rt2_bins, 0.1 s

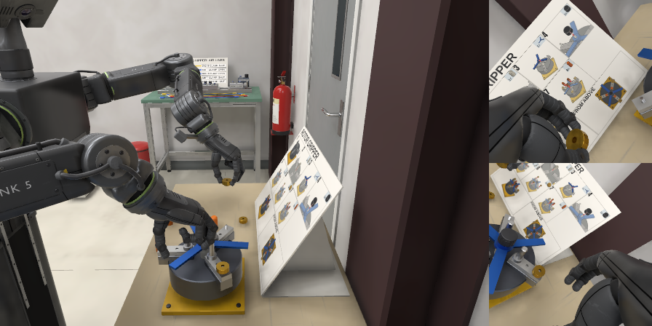R 443 -302 210, 0 0 -100, 91 42 0, 51, tips 13 7 104, 20 71 105, 5 71 105, -8 34 55, -18 33 50. L 503 15 183, 0 0 -100, -96 26 0, 19, tips 13 -22 104, 19 -54 105, 5 -53 105, -9 -35 47, -18 -35 43. Base. Camera 535 -759 542, 1 93 -38, 100 -2 -1

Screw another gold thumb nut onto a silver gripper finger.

0 128 128 128 128 128 128 93 128 128 128 128 128 128 128 128 128 128 128 128 128 128 128 128 111 121 128 128 128 241 128 128 128 128 128 128 128 128 128 128 128 128 128 128 128 128 128 128
